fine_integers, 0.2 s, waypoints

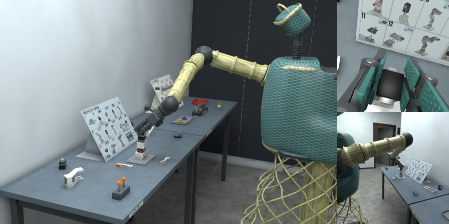R 804 263 169, 72 -4 -69, -6 -100 0, 29. Base. Camera 98 2040 764, 29 -92 -25, -95 -30 3
80434,26310,16851,28683,-851,12252,2935,0,0,0

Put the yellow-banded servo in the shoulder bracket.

80533,26212,16179,28686,-847,12246,0,1,1,-4
